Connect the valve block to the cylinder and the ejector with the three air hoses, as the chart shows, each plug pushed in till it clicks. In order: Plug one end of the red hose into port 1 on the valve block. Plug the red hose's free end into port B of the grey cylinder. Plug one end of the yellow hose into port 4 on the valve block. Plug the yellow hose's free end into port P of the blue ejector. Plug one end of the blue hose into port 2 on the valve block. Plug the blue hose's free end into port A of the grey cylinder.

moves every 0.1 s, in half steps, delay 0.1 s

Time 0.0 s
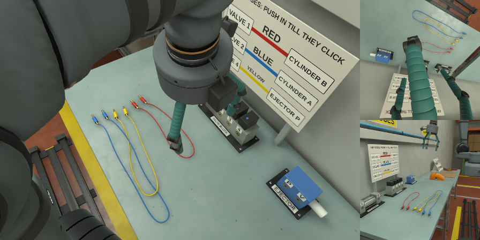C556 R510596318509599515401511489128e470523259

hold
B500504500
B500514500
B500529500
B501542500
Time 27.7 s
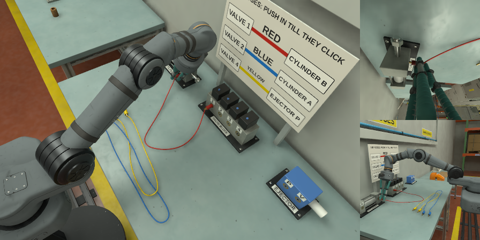C556 R503681431476591535493534406016e480606363

R522502514
R521502512
hold
hold
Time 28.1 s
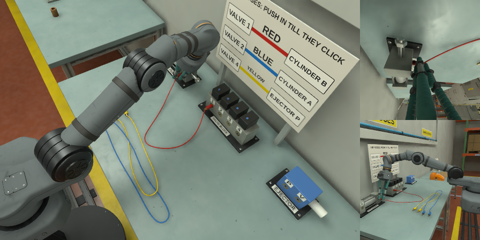C556 R504681432474591534493533406016e482611366

R513502508
R508502504
R504502502
R502502499
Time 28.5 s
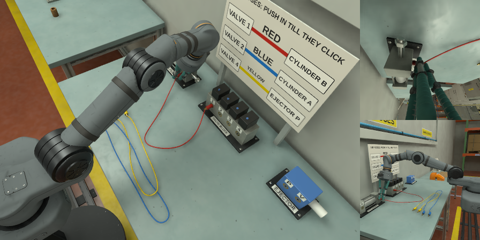C556 R504681432475590535493534406016e481609365

hold
hold
R500500500500500500517
hold
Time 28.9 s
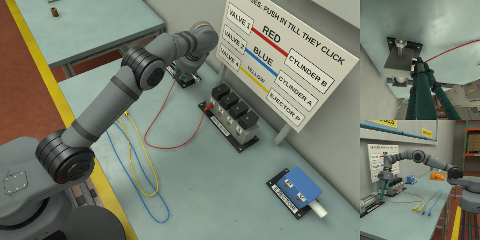C556 R504681432476590535493535406016e481607364

hold
hold
hold
hold
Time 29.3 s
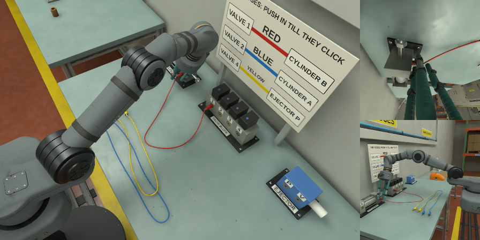C556 R504681432476590535493535406034e481607364

hold
hold
R499488491499500498500
R493476483499500496500
R483468475501498487500
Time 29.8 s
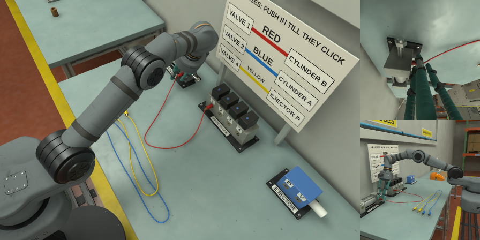C556 R504680431477591535494535406034e480603362

R472468470501494480500
R462472470502488472500e444422451
R456478467502484467500
R443482457501474463500
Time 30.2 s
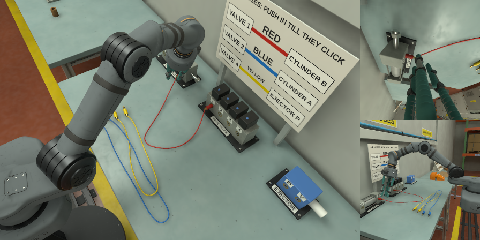C556 R497673425491593536506537407034e468586352

R432484450498464462500
R427486443496454462500
R429490440491448462500
R434498439489446466500
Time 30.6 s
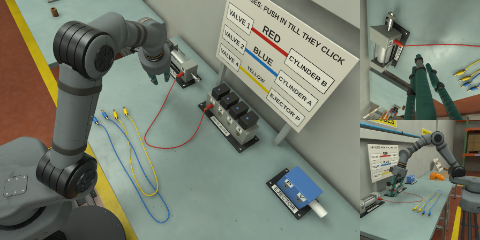C556 R485670416507593536536532412034e456575342

R434504439487444467500
R434508439486444469500
R432510440485444471500
R433516442485446474500
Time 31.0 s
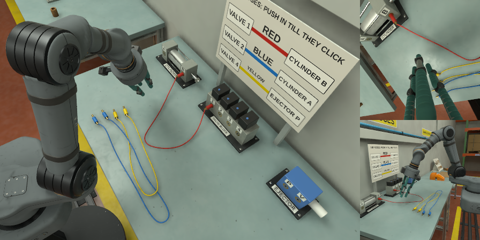C556 R468670401517592535578508438034e443567328

R439520447486450476500
R456522460489464484500
R472518473492478491500
R486512487495488496500
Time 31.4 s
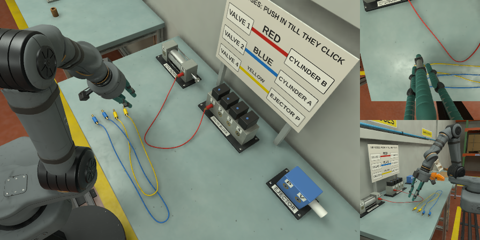C556 R457674391521592534594491466034e439565323

hold
hold
hold
hold
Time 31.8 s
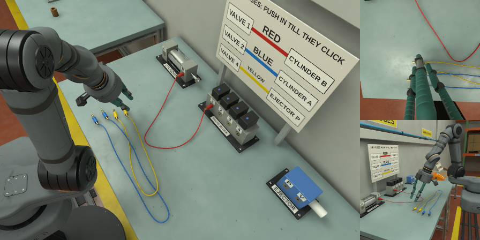C556 R456675390521592533595489470034e438566323

hold
hold
R499502498497502502500
R499506498492504506500
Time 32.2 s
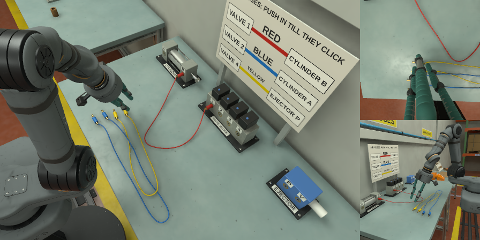C556 R456675390521592533595489470034e439566323

R497514499483506514500
R496522498475510520500
R491532497467512525500
R488538496462512526500
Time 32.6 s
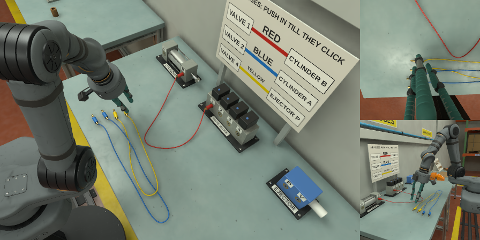C556 R455678389513597520594494466034e440567330

R492544498474508518500
R499546498487504509500
R502538496
R502526499
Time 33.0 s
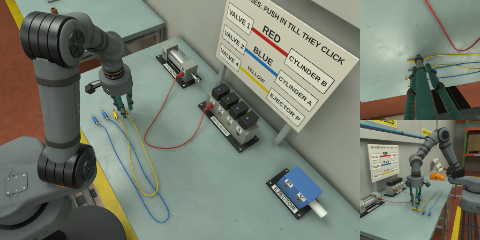C556 R454688389500600499592500460034e445574347

R500512500
R500504500500500500475
hold
hold
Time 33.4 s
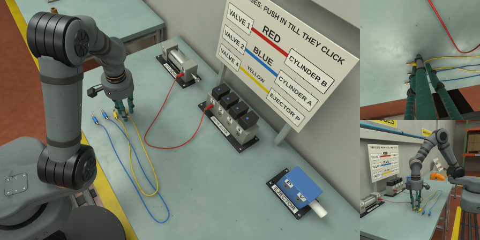C556 R454690389500600500592500460033e445575348

hold
hold
hold
hold
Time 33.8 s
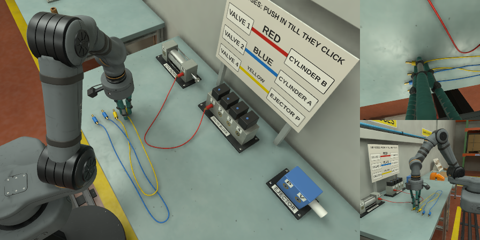C556 R454690389500600500592500460018e445575348

hold
hold
hold
R498492501
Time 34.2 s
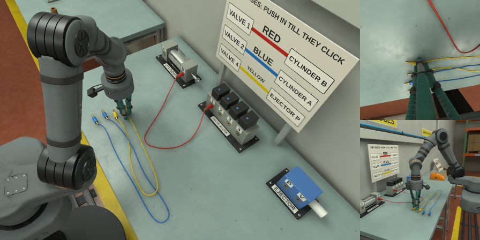C556 R454690389500600500592500460017e445575348

R498482501
R500470500
R502462499
R502466499
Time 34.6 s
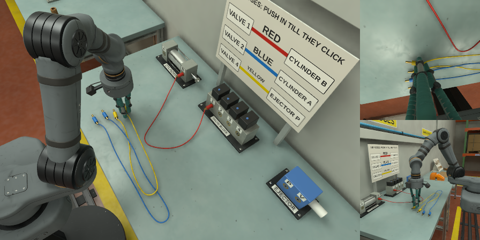C556 R454686389500600500592500460017e444572345

R500478500
hold
hold
hold
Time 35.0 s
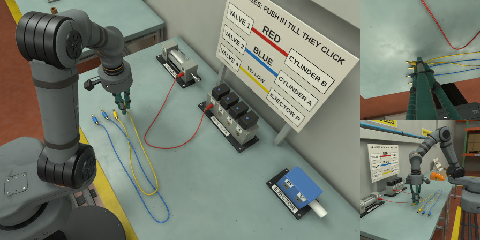C556 R454682389500600500592500460017e444572343

R513494494507506495500
R529486485512512489500
R551476472520522484500
R572470463525530480500
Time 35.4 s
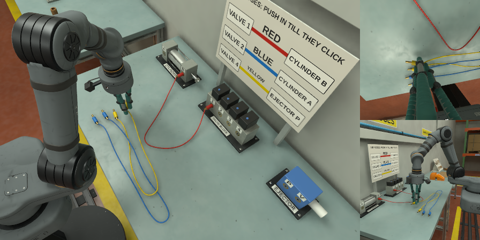C556 R457680387504600504590498456016e444570339

R586468455527536479500
R594472452526538482500
R597478455524540486500
R605484455520542491500e518498451
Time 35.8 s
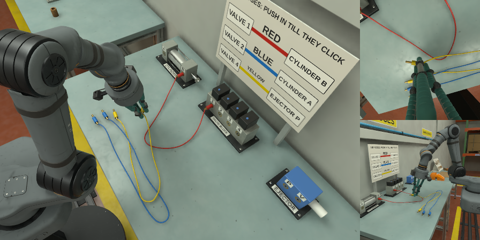C556 R474674378521596521576498435016e444566320

R609492454514542495500e527504472
R612498452510542500500e534508486
R614502453505542504500e545512498
R609506454501540509500
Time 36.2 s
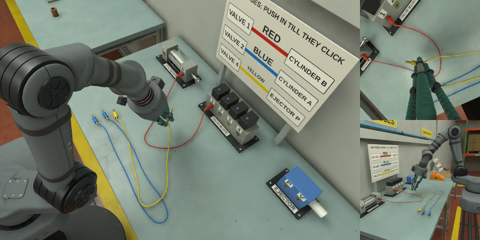C556 R497672368531592524551505414016e449566313

R607512455496540515500
R601516460491536518500
R588518466486532522500
R574520471484528523500
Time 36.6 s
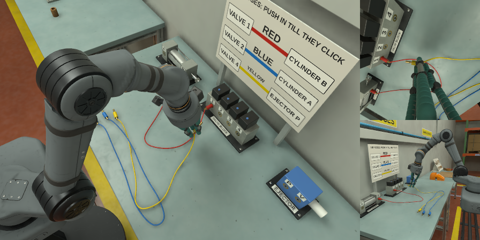C556 R520674359525596513524507403016e464572317

R566520479483524521500
R563520488484520516500
R555518499486516512500
R547516504491512508500
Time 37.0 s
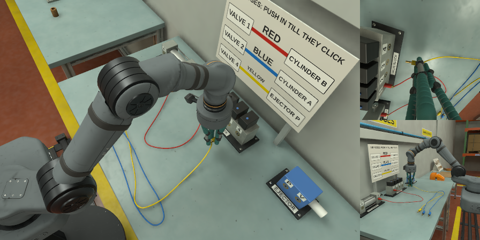C556 R535678354509600498505497400016e482584326

R533510506495508503500
R522506507
R516502509499502498500
R513502508
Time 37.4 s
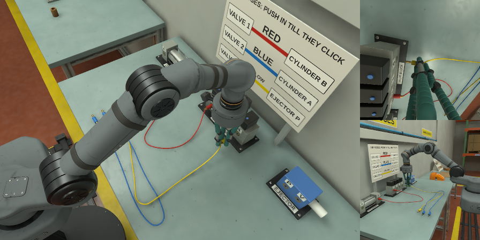C556 R543681355505600493498493400016e490593332

R509502506500502500500
hold
R500498500
hold
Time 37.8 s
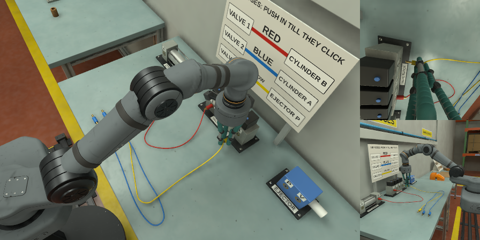C556 R545681356505600492497492400016e491595333

hold
hold
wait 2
R505500504
R512500506
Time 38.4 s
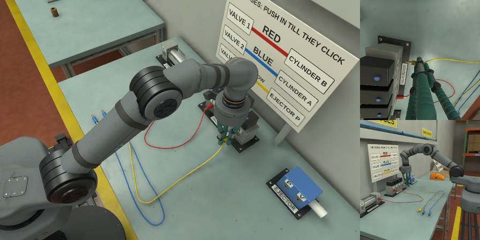C556 R545681356505600493497493400016e491595333

R513502508
R513502508
R510498508
R510498508
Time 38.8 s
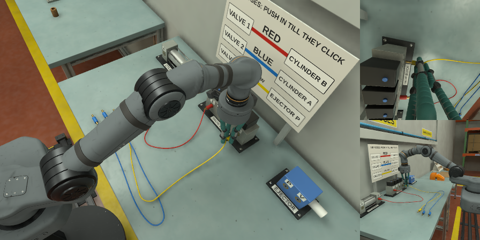C556 R548681357505600492497493400016e493598335

R510500508
R510502508
R508500504
R504500502502498499500
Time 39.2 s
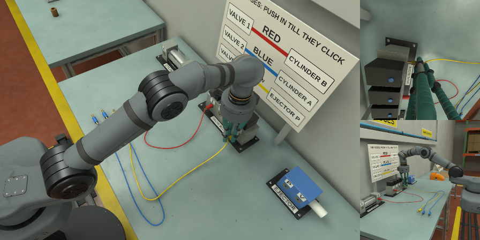C556 R549681359504600492497492400016e494601337

hold
hold
R510498508
R518498512
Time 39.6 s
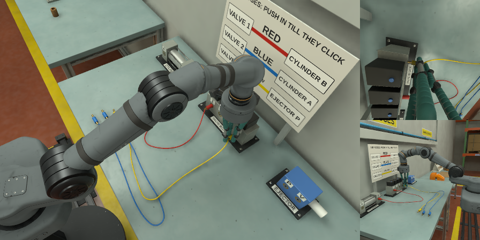C556 R549681359504600493498493400016e494601336

R522498514
R519500514
R522500514
R519500514
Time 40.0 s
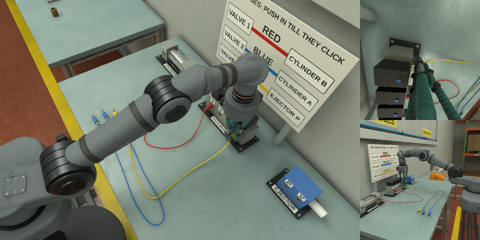C556 R552681360503600492497492400016e497609340

hold
hold
hold
R514500510
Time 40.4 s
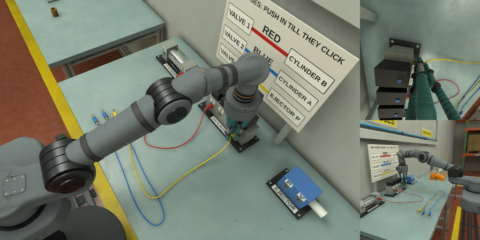C556 R552681360503600492497492400016e498610340

R509500506
R505502504
R501500502
R501500502
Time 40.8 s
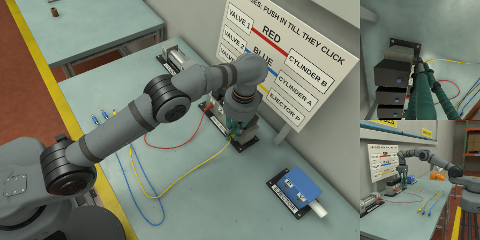C556 R552681360504600493498493400016e497607339

hold
hold
R501500502500500500517
hold
hold
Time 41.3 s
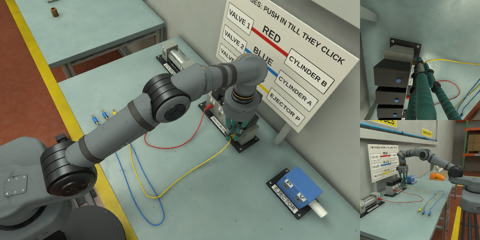C556 R552681360505600493498493400018e496605339

hold
R499500498
hold
hold
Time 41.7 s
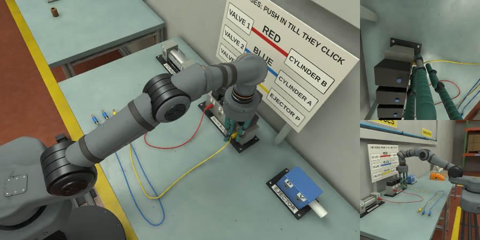C556 R552681360505600493498493400034e496605339

hold
R494488499
R488476494501498497500
R480468489503496493500
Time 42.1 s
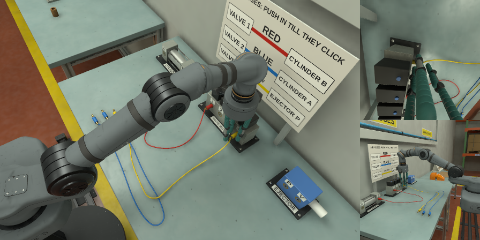C556 R551679360505600493498493400034e496604338

R473468482506492491500
R466472479508488490500
R459478480510486486500
R444482490510480486500
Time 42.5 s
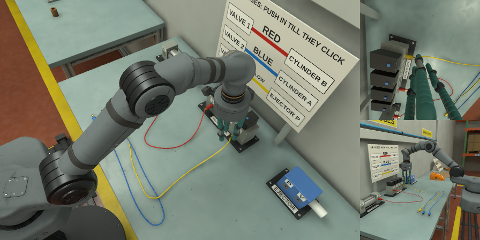C556 R545673357513599498505497400034e487589331

R426486498509474489500
R409488512507466493500e429450454
R398492522504462495500
R390494530503460498500
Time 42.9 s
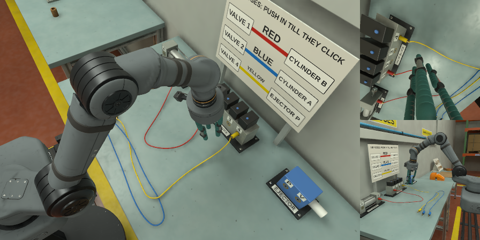C556 R528670358522597508526502404034e471575320

R384498536503460498500
R385500538502460499500
R387500537502460499500
R387500541502460499500
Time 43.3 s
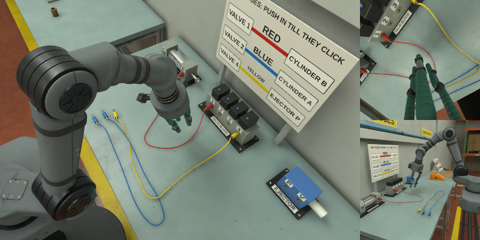C556 R504669365522596517554503416034e456568314

R385502545502460499500
R385506545501460497500
R384508543499460496500
R387510544499460496500
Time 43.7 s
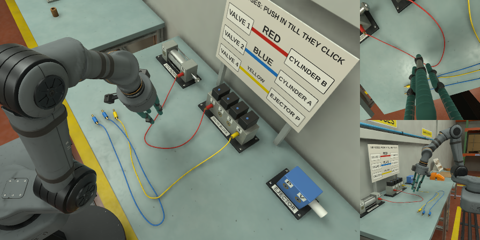C556 R479670374520595525576501435034e446565312

R390514544498462494500
R396516540498464494500
R406516536498466494500
R428516526497474495500e488506528
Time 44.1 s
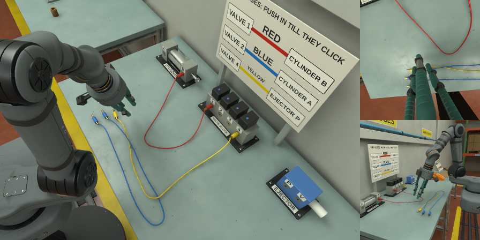C556 R456672383518594529591496459034e440565316

R451514517498484497500
R476508507
R492502503499498503500
hold
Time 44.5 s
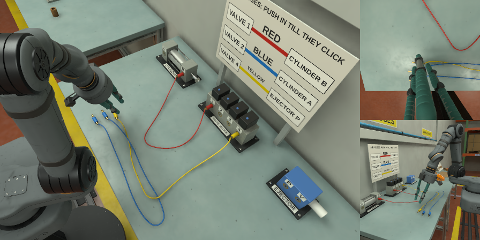C556 R447675386517594530595493468034e437565321

hold
R500502500500500500500
hold
R500500500
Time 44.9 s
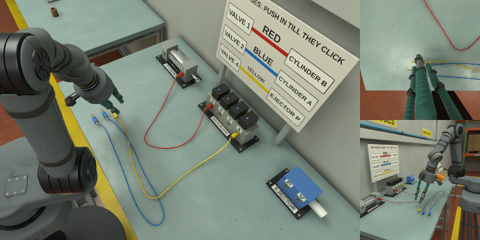C556 R447675386516594529595493468034e438565321

hold
hold
hold
R499504498497500502496
R498510497491498504500
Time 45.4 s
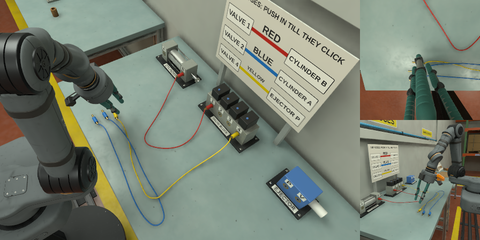C556 R447675386516594529595493468034e438565321

R496516498481498508500
R494522499473498514500
R492534496466496518500
R488542494466496521500
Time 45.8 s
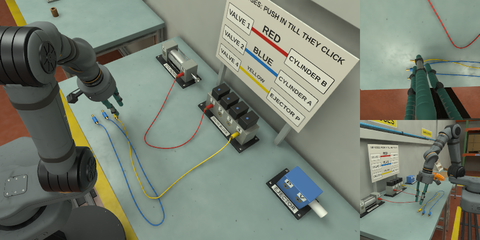C556 R447678386510598517595495470030e438567328

R492546496477498513500
R497546499492498506500
R497534499
R499522498
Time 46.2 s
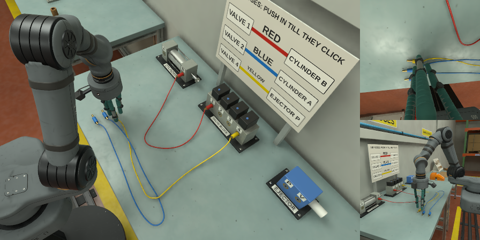C556 R445688385500600499596500472030e441573343

R500512500
R500504500500500500479
hold
hold
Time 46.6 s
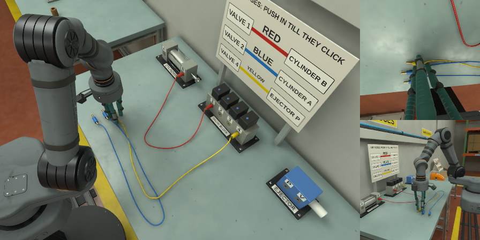C556 R445690384499600499596500472026e441573345

R499504503502500499500
hold
hold
hold
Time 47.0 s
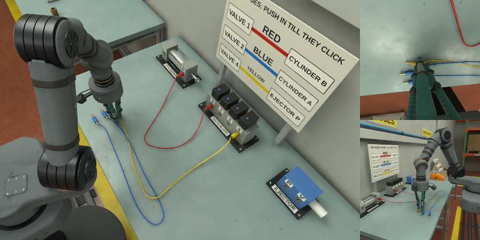C556 R445690384500600499596500472017e441573345

hold
hold
hold
R499494503
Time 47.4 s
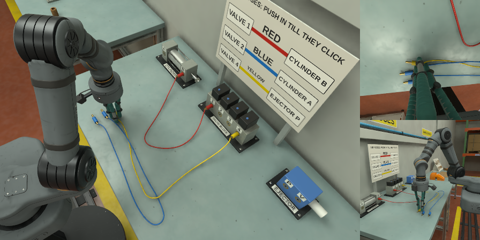C556 R445690384500600499596500472017e441574345

R499484503
R500470500
R500462500
R500468500
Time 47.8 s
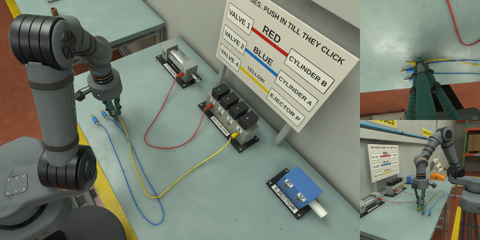C556 R445685385500600500596500472017e441571341

R500478500
hold
R500496500
hold
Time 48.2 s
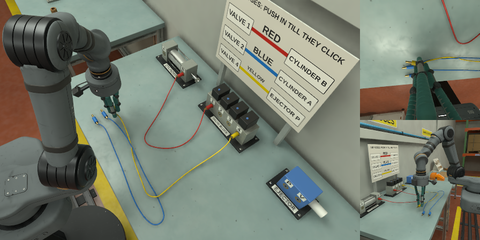C556 R445682385500600500596500472017e440570339

hold
hold
R515494490504504495500
R533488477507510493500
R556480459513518486500
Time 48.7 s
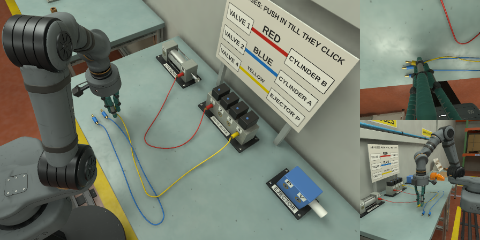C556 R447681384502600502596498470017e441569335

R576476445515524483500
R586474438514528481500
R593476434512530482500
R597478433509530482500
